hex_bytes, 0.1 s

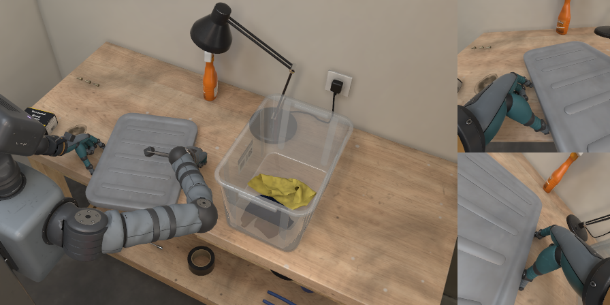R -124 1239 997, 0 100 1, 25 -1 97, 96, tips 15 -16 120, 24 102 125, 6 107 125, -10 40 66, -21 39 60. L -431 1241 1056, 53 84 -10, -18 -1 -98, 68, tips 15 12 123, 15 -98 126, 6 -43 75, -10 -40 66, -21 -39 60. Camera 2134, 0 75 66, 100 0 0

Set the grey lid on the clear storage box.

81F8057FC8008008000008008008008008008008008008008008008008008008008148048118008008004D8800800800800800800800800800800800800800800800
